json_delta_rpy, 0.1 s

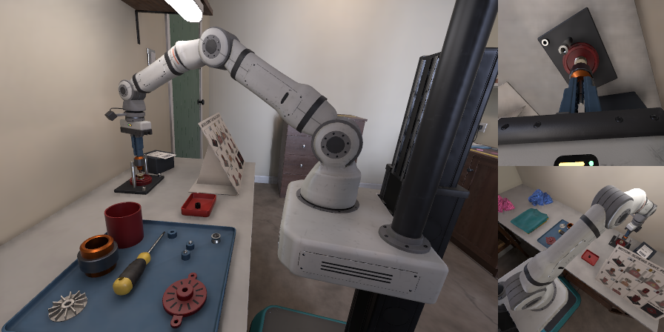R 741 -125 913, 0 0 -100, 98 -22 0, 8. Base. Camera 156 613 1164, 19 -93 -31, -97 -22 6

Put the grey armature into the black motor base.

{"arm": {"position": {"x": -0.3, "y": 0.1, "z": -1.7}, "grip": 0.00}}
